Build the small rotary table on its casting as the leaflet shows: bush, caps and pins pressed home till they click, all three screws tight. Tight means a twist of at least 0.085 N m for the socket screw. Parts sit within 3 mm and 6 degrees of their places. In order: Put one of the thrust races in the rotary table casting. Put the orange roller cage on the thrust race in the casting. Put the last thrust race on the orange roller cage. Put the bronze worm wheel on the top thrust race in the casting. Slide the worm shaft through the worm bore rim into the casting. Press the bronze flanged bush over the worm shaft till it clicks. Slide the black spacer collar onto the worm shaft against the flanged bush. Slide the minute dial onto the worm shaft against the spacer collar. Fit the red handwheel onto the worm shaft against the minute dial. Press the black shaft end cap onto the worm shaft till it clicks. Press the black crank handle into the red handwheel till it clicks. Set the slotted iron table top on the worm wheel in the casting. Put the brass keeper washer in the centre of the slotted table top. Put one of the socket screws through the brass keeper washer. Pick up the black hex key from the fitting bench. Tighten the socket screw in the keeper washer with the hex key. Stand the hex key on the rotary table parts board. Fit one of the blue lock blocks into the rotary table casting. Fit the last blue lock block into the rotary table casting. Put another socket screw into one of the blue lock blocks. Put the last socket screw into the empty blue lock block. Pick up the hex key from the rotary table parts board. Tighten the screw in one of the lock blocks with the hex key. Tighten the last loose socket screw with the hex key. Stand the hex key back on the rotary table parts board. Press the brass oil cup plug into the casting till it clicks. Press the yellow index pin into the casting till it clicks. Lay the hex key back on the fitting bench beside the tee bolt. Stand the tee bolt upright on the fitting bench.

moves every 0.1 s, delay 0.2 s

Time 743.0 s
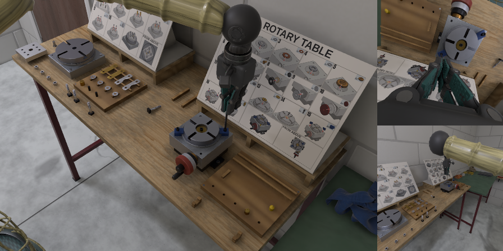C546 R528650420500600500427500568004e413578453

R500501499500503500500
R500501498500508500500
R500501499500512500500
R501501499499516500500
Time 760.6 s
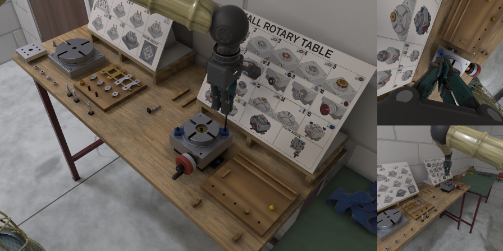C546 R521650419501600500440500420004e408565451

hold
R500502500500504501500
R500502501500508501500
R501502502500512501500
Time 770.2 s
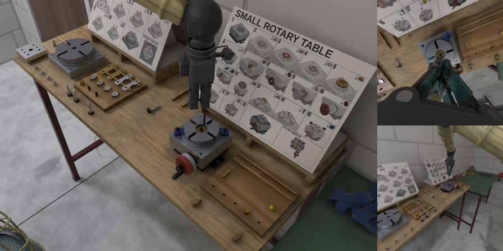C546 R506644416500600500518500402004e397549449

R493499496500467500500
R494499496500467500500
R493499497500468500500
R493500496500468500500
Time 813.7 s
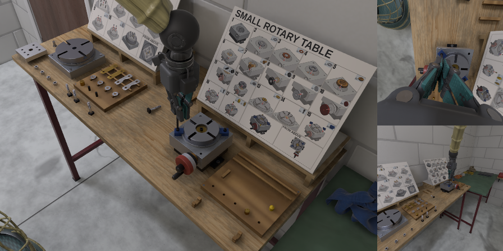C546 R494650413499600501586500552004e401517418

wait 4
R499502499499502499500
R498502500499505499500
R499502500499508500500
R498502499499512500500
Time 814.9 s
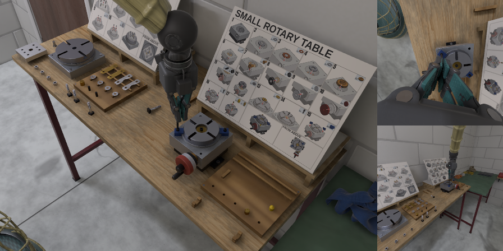C546 R493650413500600501595500532004e399518421

R497501500499519500500
R497501500499519500500
R497502500499519500500
R497502500499519500500
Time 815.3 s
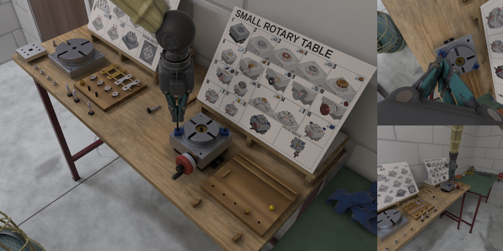C546 R492650413500600501600500504004e396521427

R497502501499519500500
R497502501499519500500
R497502501499519500500
R497502501499519500500
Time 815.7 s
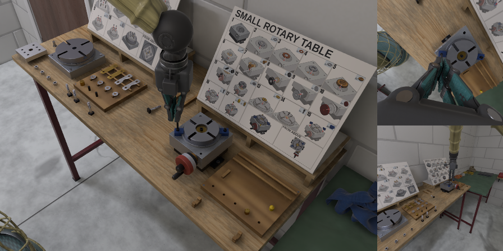C546 R491650413500600500597500476004e393525432

R497502502499519500500
R498502501500519501500
R498502501500519501500
R498502501500519500500e498502503
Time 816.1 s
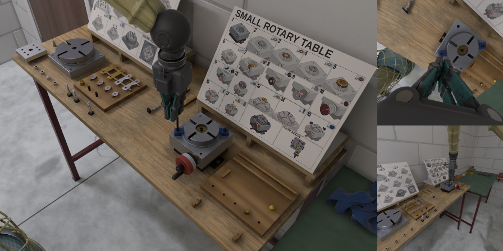C546 R490650414500600500586500450004e390529438

R498502502499519500500e499496497
R498502502499519500500
R498502502500519500500e498502503
R498502501500519500500e501495496
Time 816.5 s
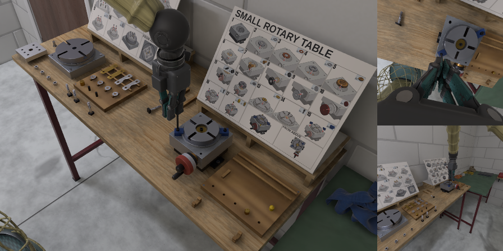C546 R489650414500600500569500427004e389530439

R498502501500519500500
R498502502500519500500e498504504
R499502502499519500500e500499499
R499502502499519500500e501498498
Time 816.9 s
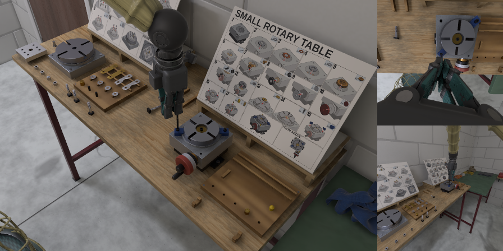C546 R488650415500600501546501411004e389529439

R499502502500519500500
R499502502500519500500e500502501
R499502503499519500500e502498497
R500502503499519500500
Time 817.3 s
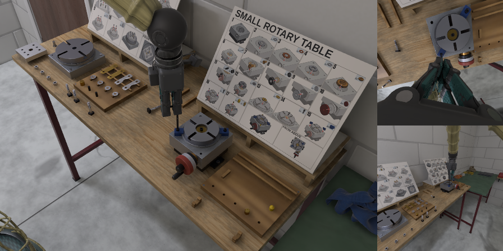C546 R488650416500600501519501402004e388529439

R500502503500519501500e500504503
R500502503500519500500e502497496
R500502503499519500500
R500502502500519500500e500504503
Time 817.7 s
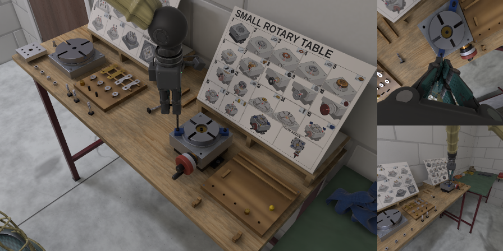C546 R488650417500600500491500400004e388529439

R500502503500519500500e502497496
R500502502500518500500e503496496
R500502502500516500500
R501502502500514501500
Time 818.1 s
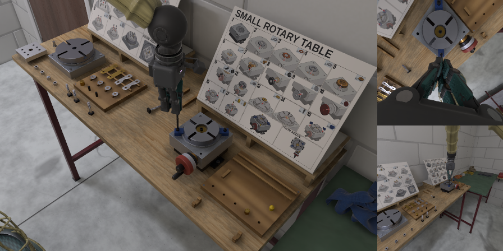C546 R488650418500600500463500407004e388528438

R501502501499511501500
R500502501500507500500
R499502500
hold
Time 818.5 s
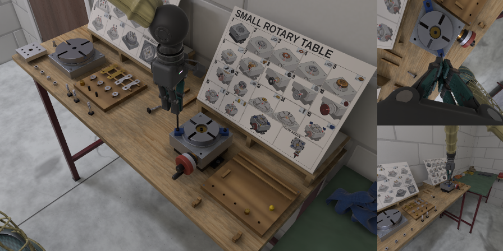C546 R488650419500600500447500415004e388530440

hold
R500502501499502501500e503498496
R500502500500504501500e505495492
R501502501500508501500e505494492
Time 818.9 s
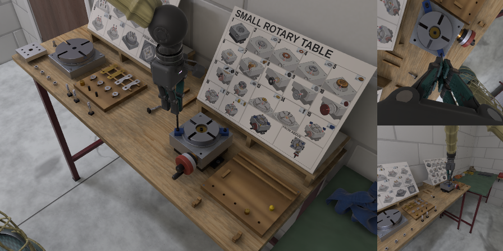C546 R488650419500600500445500416004e387530441

R500502501500512500500
R501502502500516500500
R501502501500518500500e501507506
R502502501500519501500e504499498
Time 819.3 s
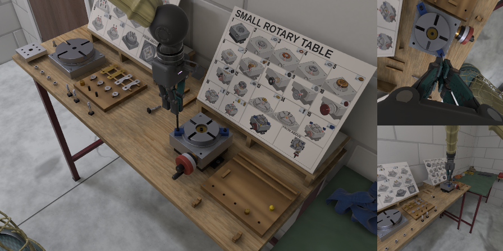C546 R489650419500600500434500425004e388529438

R501502502500519500500e504498496
R502502501500519500500
R502502501500519500500
R502502501499519500500e501506504
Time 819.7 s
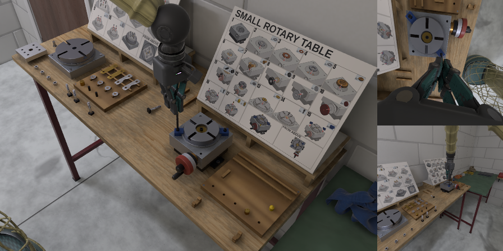C546 R489650420500600500416500446004e389529439

R502502502499518500500e504498496
R502502501500518500500
R502502500501519500500
R502502501500519500500e501508506
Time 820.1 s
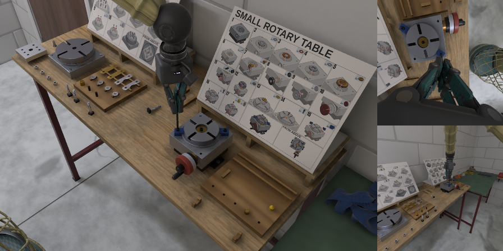C546 R490650421500600499404500472004e389531440

R502502501499519500500e503501500
R502502500500519500500e505496494
R503502499501519500500
R503502500500519500500
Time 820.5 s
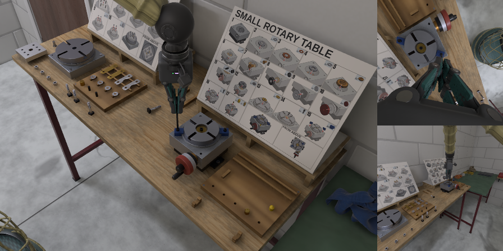C546 R492650421500600499400500500004e389532441

R502502501499519500500
R502502499500519500500e501504502
R501502499501519499500e506493492
R502502498501518500500
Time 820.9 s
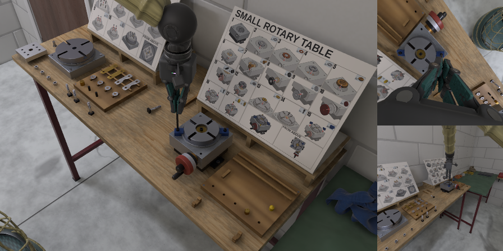C546 R493650421500600499404500528004e390535443

R502502499500519500500e502504503
R502502500499519500500
R502502500499519500500
R502502499500519500500e501504502
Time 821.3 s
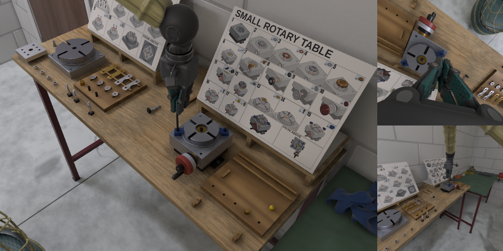C546 R494650420499600500416500554004e391534442

R501502498500518499500e504494493
R501502498500519499500
R502502497501519500500
R501502498500519500500e501507505
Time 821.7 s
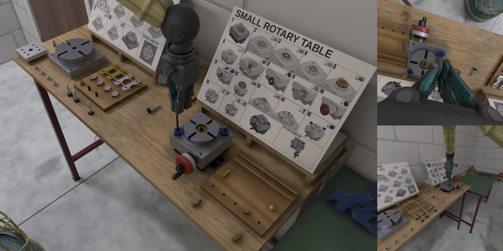C546 R494650419500600500434500575004e391535442

R501502499499519500500
R501502499499518500500
R501502497500519500500
R500502497500519499500
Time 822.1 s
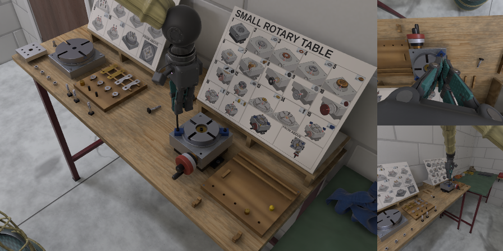C546 R495650419499600500458500591004e391537444

R500502497500519499500
R501502498499519500500e499508505
R500502498499519500500
R500502498499516500500
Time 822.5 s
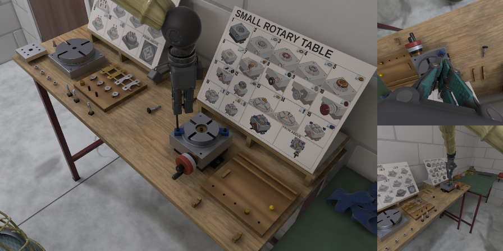C546 R495650417500600501485499599004e391541447

R499502498500514499500
R499502498500510499500
R500502500499506500500
R500502500499503500500
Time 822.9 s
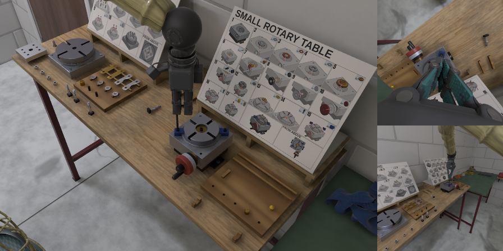C546 R495650417500600501508499600004e390544449

hold
hold
R500501500
R501501500500499500500
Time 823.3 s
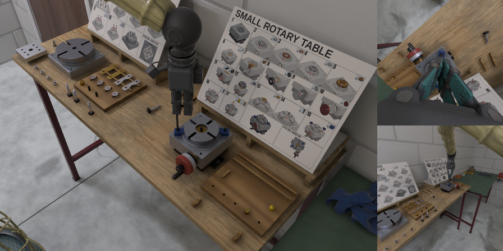C546 R495650416500600500512500599004e390545449

R501500500500498500500
R501499500500497500500
R500498500500497499500
R500497500500496499500
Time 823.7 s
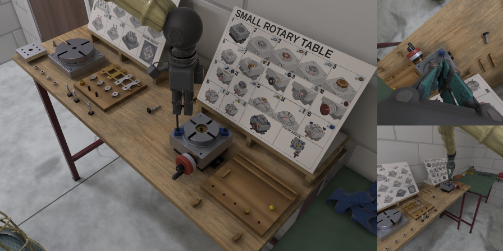C546 R496650417499600500510500599004e391544449

R500496500499496499500
R500496500
R500498500500498500500
hold
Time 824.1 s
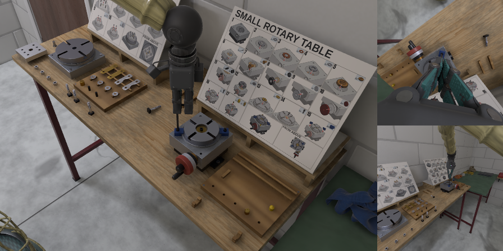C546 R496649416500600500505500600004e390544449

R499499501
hold
hold
R500500500
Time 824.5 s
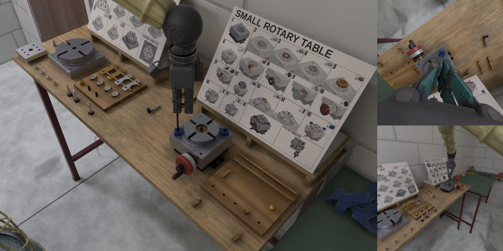C546 R496649417500600500504500600004e390543449

hold
hold
R499500501500496500500
R499500502500491500500
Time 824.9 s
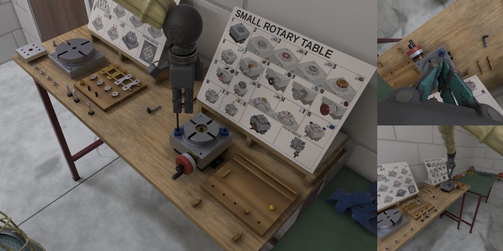C546 R496649417500600500504500600004e390543449

R500499502500484500500e501491494
R500499503500477500500
R499499504500471500500
R497500505500467500500e501485489
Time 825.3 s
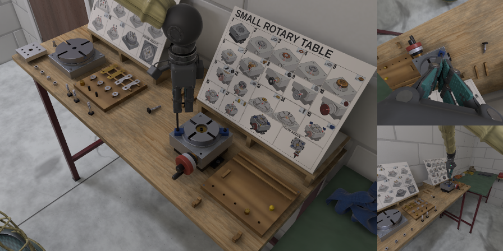C546 R496649417500600500486500599004e390542447

R497499505500466500500
R497499504500466500500
R497499503501466500500e502484485
R496499502501466500500
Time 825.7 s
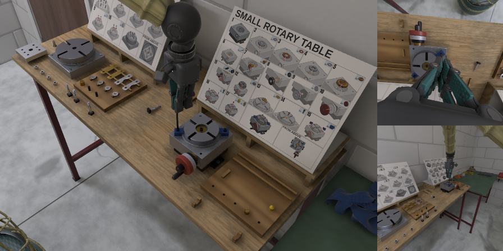C546 R495649420499600500440500580004e391536443

R495499502500465500500e503482483
R495499502500465500500
R495500502500466500500
R495500501500466500500e504483481
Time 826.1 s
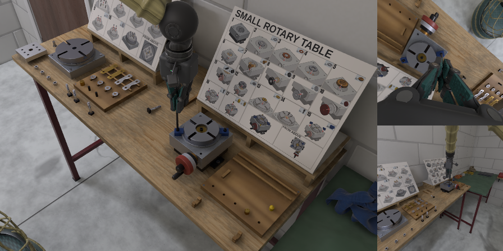C546 R493649421500600500408500538004e392528436

R495500500500465500500
R495499499501466500500
R495499498501465500500e507483476
R496499499500465500500e507483474
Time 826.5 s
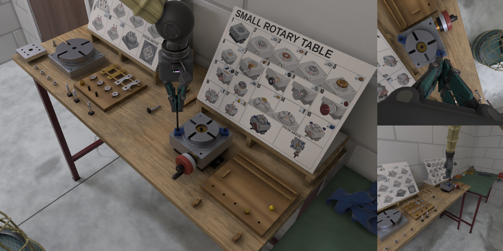C546 R491649421500600500401500487004e394521429

R496499498500466500500e504489483
R495499497500466500500e500494493
R496499498500466500500e498497498
R497500496500466500500e498499500
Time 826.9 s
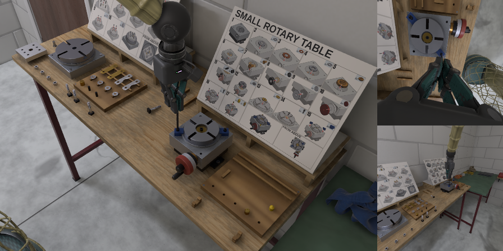C546 R489649420500600500421500439004e396515419

R497500495500465500500e499499499
R498500495500465500500e499499499
R498500496500465500500e499500500
R498500497500466500500e500499499
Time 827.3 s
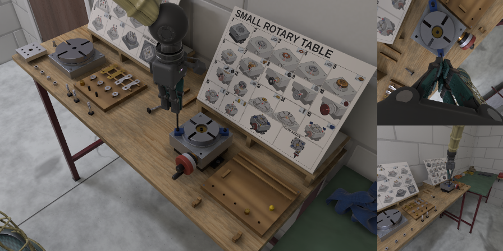C546 R488649418500600500463500407004e396514418

R499499496500465500500e500499500
R500500495500465500500e501500500
R501500495500465500500e502500498
R502500496500465500500e502501499
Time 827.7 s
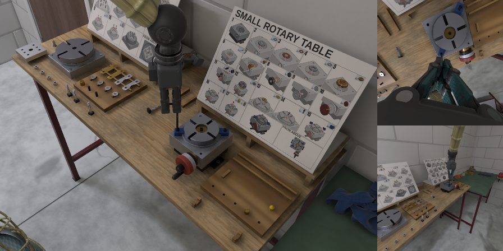C546 R488649416500600500515500401004e396514418

R502499496500466500500e502501500
R502499496500466500500e502500499
R503499497500465500500e503501499
R504500497500465500500e503502500
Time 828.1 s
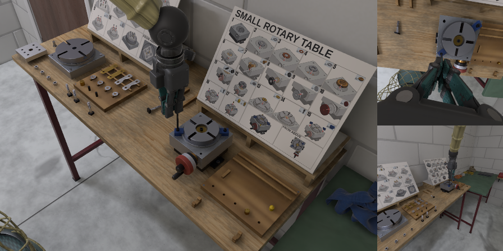C546 R489649414500600500563500422004e396514418

R504500498500465500500e503501499
R504500499500465500500e503502500
R504499499500465500500e502502502
R504500499500466500500e503502500
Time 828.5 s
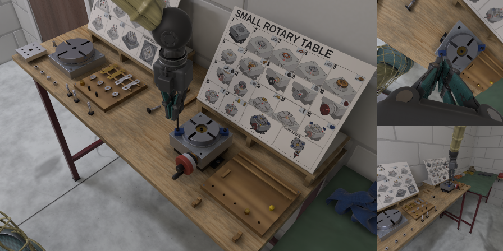C546 R490649413500600500594500465004e398514417

R504500500500466500500e503502501
R504500501500466500500e502503502
R504499501500469500500e502502501
R503499501500474500500e501502502
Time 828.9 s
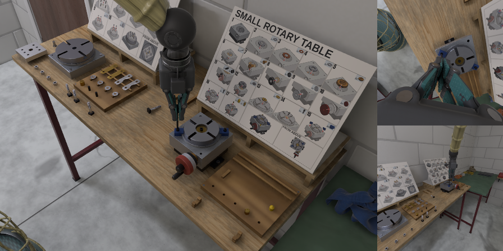C546 R492649413499600500599501516004e399515418

R502499500501481500500e500502504
R501500501500489500500
R500500501500495500500
hold
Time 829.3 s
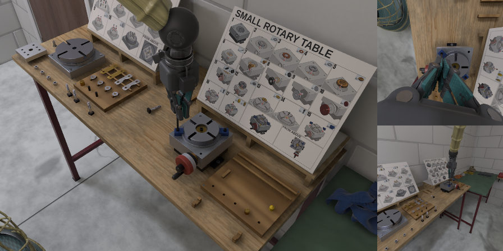C546 R494649413500600500587500549004e400516419

hold
hold
hold
hold
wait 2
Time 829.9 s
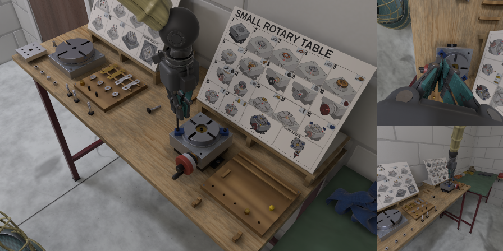C546 R494649414500600500586500551004e400516418

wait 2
R500501500
hold
R499501500
R499501500
hold
R500501500
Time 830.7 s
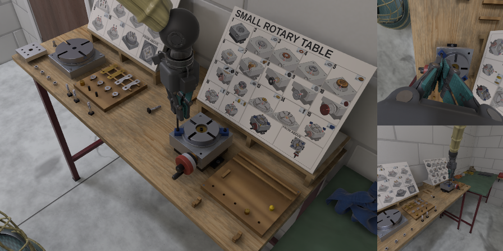C546 R494649414499600500586500551004e400516419

R500502500
hold
R500502499
R500501499
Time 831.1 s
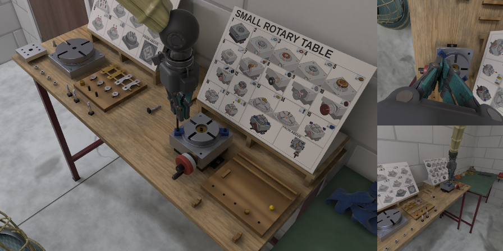C546 R494650414499600500586500551004e400517418

R500501499
hold
hold
hold
hold
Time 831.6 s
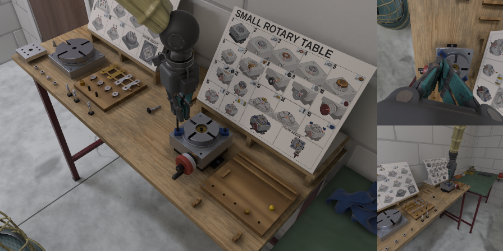C546 R494650413499600501586500551004e401517418

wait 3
R499501500499501499500
R499501500499504499500
R499501499499508500500
R498501499499512500500
R498501499499515500500
R497501500499517500500
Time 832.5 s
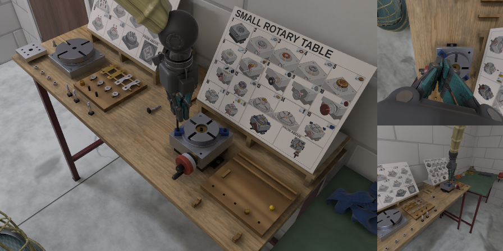C546 R494650413500600501589500546004e400517419

R497501500499518500500
R497501500499518500500
R497501499500518500500
R497501499500518500500
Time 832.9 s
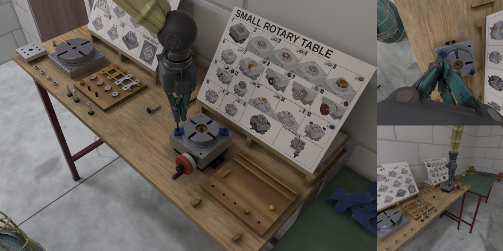C546 R493650413500600500597500523004e397520424

R497501500499519500500
R497501501498519500500
R497501500499518500500
R497501501499518500500
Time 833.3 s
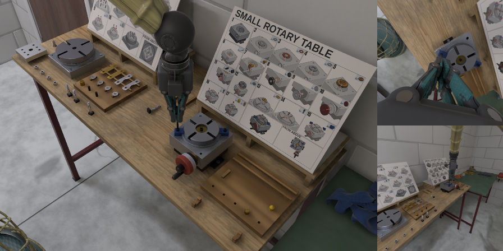C546 R492650413500600501600500496004e395523429

R497501501499519500500
R497501501499519500500
R497502499500518500500
R498502500500518501500
